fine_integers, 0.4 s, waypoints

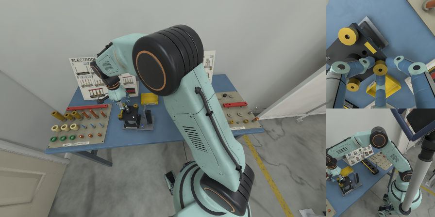R 492 237 1010, 0 0 -100, 99 -10 0, 23, tips 0 -20 146, 16 9 147, -18 10 147. Base. Head -24 54. Camera 39 180 1520, 53 -24 -81, -41 -91 0
49213,23680,100989,23292,21039,-17,2316,0,-1980,14645,1598,939,14692,-1760,1032,14735,0,0,0,-4195,9485

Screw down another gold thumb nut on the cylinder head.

49206,23688,100971,26192,17302,-31,469,0,-542,14150,167,107,13891,-42,5,13821,-7,-33,-5,-4192,9485
